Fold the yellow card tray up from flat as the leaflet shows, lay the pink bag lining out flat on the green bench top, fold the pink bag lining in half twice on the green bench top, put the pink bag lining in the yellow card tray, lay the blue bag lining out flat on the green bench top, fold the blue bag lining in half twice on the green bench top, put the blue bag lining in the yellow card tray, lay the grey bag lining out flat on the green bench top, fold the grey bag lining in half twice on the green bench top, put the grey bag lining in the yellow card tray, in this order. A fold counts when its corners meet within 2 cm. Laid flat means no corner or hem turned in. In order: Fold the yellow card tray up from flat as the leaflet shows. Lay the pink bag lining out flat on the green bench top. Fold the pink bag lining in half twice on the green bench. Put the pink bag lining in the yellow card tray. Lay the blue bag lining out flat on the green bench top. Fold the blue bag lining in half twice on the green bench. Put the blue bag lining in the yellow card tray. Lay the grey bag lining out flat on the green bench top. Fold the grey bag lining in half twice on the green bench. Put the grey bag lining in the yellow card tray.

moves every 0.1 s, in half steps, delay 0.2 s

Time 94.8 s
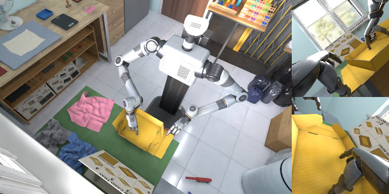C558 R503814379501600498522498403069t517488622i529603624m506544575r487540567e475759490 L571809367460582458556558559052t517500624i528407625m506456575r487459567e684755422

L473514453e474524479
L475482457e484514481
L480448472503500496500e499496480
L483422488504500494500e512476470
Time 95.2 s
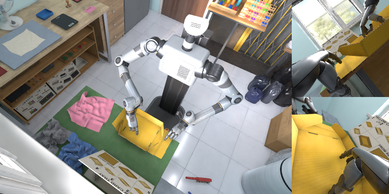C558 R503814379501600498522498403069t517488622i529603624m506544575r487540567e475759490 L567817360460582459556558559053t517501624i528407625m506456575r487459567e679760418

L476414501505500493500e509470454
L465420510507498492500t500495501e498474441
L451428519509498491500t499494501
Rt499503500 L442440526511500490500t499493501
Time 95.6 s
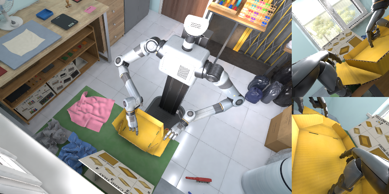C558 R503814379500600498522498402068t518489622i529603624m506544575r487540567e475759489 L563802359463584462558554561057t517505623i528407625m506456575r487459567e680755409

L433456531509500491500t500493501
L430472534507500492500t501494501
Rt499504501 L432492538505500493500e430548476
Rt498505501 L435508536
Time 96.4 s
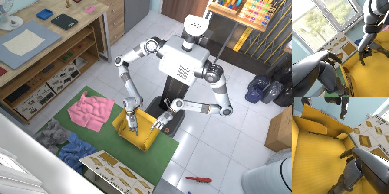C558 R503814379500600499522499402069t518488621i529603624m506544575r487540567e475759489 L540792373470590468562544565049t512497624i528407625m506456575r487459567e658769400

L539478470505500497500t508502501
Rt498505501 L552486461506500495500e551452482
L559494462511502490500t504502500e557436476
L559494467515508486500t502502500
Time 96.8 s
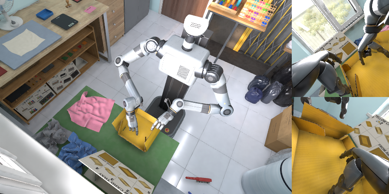C558 R503814379501600499521498402069t518488621i529603624m506544575r487540567e475759490 L545789370471591470563541566050t518498624i528407625m506456575r487459567e666763397

L557492476517514481500
L552490488519516480500t499501500
Rt497505501 L530494494514510487500t497500499
hold
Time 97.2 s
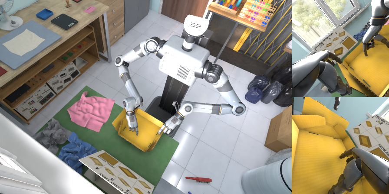C558 R503814379500600499521499402069t518489622i529603624m506544575r487540567e475759490 L559788364480596482572527564052t520500624i528407625m506456575r487459567e677745391

Rt497504501 L498502496501500497500t497500500
hold
hold
Rt497504500
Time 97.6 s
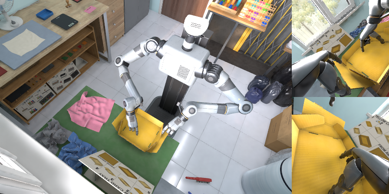C558 R503814379501600498521498402069t517488622i529603624m506544575r487540567e475759490 L562787364484598487575521563052t517500623i528407625m506456575r487459567e678742390

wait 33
Rt497504501
Rt496504501
hold
hold
hold
hold
hold
hold
Rt497504500
hold
hold
Rt497505501
hold
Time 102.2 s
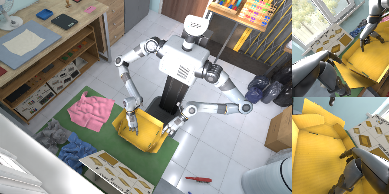C558 R503814379500600499521499402069t517489621i529603624m506544575r487540567e475759490 L562787364484598487575521563052t517500624i528407625m506456575r487459567e678742390

hold
hold
Rt498505501
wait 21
Rt499505501
hold
hold
hold
hold
hold
hold
hold
hold
hold
hold
hold
hold
hold
hold
R497512499507504501500 L486482476503506496500t500503500i500497500
R497494488507508501500 L470466452506512490500t500509499i501492500
R497492470505514502500 L456472428508520485500t500512498i501488499
R496498460504520503500t500496500 L449486414511524481500
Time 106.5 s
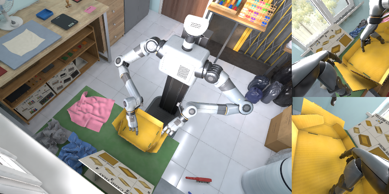C558 R503813378501600500518500402061t516493622i528596626m506544575r487540567e475760488 L559784359487599489578517560057t516504624i528403625m506456575r487459567e675738384

R499500456503522501500t501495500 L446492408513526480500
R499500456501522502500t501495499i500501500 L446494408511526481500
R495502453501522502500i500502500 L446496413510526484500
R491502453501520502500i500503500 L447500419508526485500
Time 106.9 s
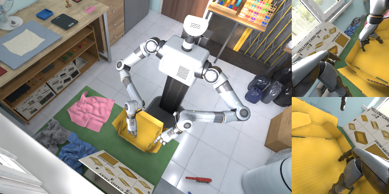C558 R503813369501600502503502400062t517488622i527590627m506544575r487540567e479763480 L548782341500600499589501545071t516513622i529394624m506456575r487459567e659734369

R482502453500516500500t500499500i500503500 L452504434507522488500
R476502451500514500500i500504499 L454508442504518489500
R473502449498512501500i500504499 L457510448503518492500
R478494455498512501500i500504499 L459512447501518493500
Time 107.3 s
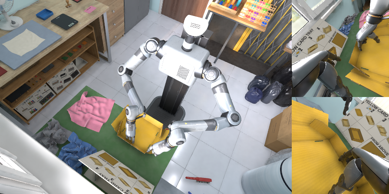C558 R499813359501600502490502400065t517487622i528592627m506544575r487540567e483764471 L538783326510599504595489529071t516513622i529394624m506456575r487459567e640733361

R496464482501516502500i500504499e499490480 L463512451501514493500
R518430514501518502500i501507499 L468514458499512494500
R531416532498518501500i501508498 L471512463500512496500
R536422538500518500500i501507498 L475510468500510496500
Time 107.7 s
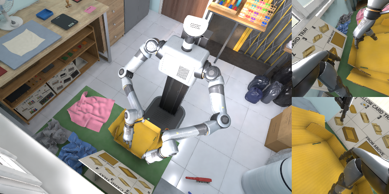C558 R498805354501600502479502402068t517487622i528598626m506544575r487540567e483762466 L530786315516599504597483518071t516513622i529394624m506456575r487459567e625732359

R549448550500518500500 L483508479
R563478561501518502500
R571494568503518501500 L499500498498500501500
R572496570502516499500
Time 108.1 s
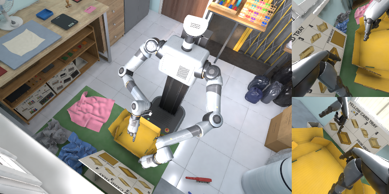C558 R508794364500600501466501406069t517487622i529601625m506544575r487540567e485765471 L526787311519598503597481513071t516513622i529394624m506456575r487459567e616731359

R570498571502516499500e521524525
R563498565502516499500
R540498541 L500502500
R517500516
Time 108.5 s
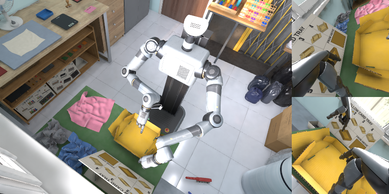C558 R522793379501600501455501411069t517487622i529601625m506544575r487540567e489771476 L526787311518598503597481513071t516513622i529394624m506456575r487459567e616731359

hold
hold
hold
hold
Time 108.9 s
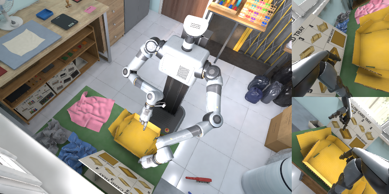C558 R524793381501600502454502411069t517487622i529601625m506544575r487540567e490772477 L526787311518598503597481513071t516513622i529394624m506456575r487459567e616731359

R501498502 L501498502
R502498504 L502496504
hold
hold
hold
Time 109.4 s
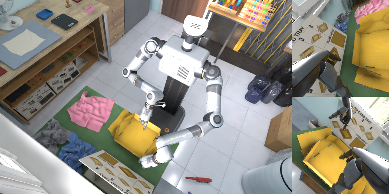C558 R525793381501600502454502411069t517487622i529601625m506544575r487540567e490772477 L526787311518598503597482513071t516513622i529394624m506456575r487459567e617731359

Lm500500501
Lm500499512r500501505
Lm500490531r500499524
Lm500462546r499473549
Li500499500m500440537r496446550
Lm500446519r495436530
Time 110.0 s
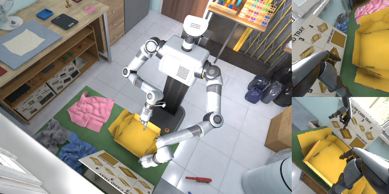C558 R525793381501600502454502411069t517487622i529601625m506544575r487540567e490772477 L526787311518598503597481513073t516513622i529394624m506453596r487461581e617731359

Lm500473503r497461508
Lm500489499r498482498
Lr499492498
hold
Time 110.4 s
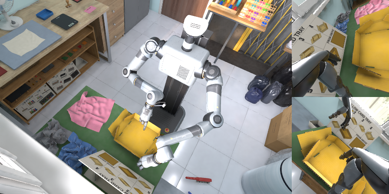C558 R524793381501600502454502411069t517487622i529601625m506544575r487540567e490772477 L526787311518598503597481513096t516513622i529395624m506397625r483400623e617731359

Ri501505498m500501511r500499505
Rm500510531r500501524
Rm500538546r499527549
Rm500560537r496554550
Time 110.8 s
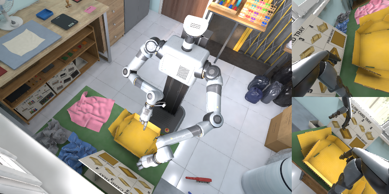C558 R524793381501600502454502411069t517487622i529601625m506544581r487539570e490772477 L526787311518598503597481513096t516513622i529395624m506393624r482393621e617731359

Rm500554519r495564530
Rm500528503
Rm500511499r498518498
Rr499507498
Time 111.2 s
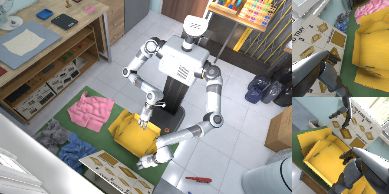C558 R525793381501600502454502411096t517487622i529601625m506603625r483600623e490772477 L526787311518598503597481513096t516513622i529395624m506393624r482393621e617731359

R501520497502502499500m500503500 L501522502500502500500
R500558496507504496500 L500564504
R496580491511504495500 L499590512500504500500
R492576484511504495500 L498586519499504498500
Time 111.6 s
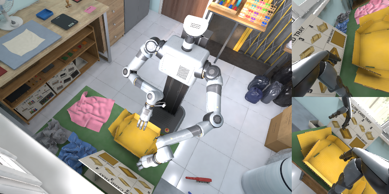C558 R525796381502600503453504412096t517487622i529601625m506607624r482606621e492773477 L526790312518598503597482513096t516513622i529395624m506393624r482393621e616734359

R487552477509502496500 L494556529500502496500e497518508
R482524471507500496500e497492475 L491524542501502493500e501504502
R478510468508500494500e495488467 L488502548500500491500
R480512472514500491500e499488465 L487498546500500491500t501500500
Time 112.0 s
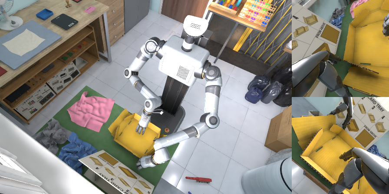C558 R523810377506599511452513413096t517486621i529601625m506607625r482607621e493773474 L526805316521598503597479511096t516513622i529395624m506393624r482393621e615738361

R485518478517500489500t501507503 L483498537502500490500
R489520487520502490500t502510504 L476500527502498490500t502499500
R495526498518502491500t502510504m500504500 L468500526503492488500
R497526504513500494500t502509503m500507500 L458498532505486482500i500498499
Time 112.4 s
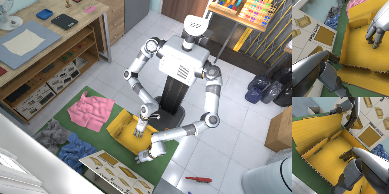C558 R520810372512597521453524415096t516482620i529601625m506602624r482607621e493770467 L523804325527596503596473511096t516514621i529395624m506393624r482393621e612738361

Rt502510503i501505498m500508501 L451498537505480482500t502500500
Rt502510503i501506498m500508501 L453500536502476490500
Ri501506498m500509502 L465504533500474500500
Rt501509503i501506498m500510502 L477508527496474511500
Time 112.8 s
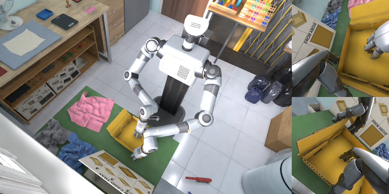C558 R520810372513596523453527416096t517485621i529602625m506602623r482607621e493770466 L515802331536593509590463522096t517513621i529395624m506393624r482393621e602737364

Ri500502499m500511501 L488512521493478521500t501499500i500497499
Rt501509503i500499500m500512501 L494514516489482528500t504499501
Rm500513500 L497516512490488525500t507497501
R496530502m500513500 Lt509495502i500499500
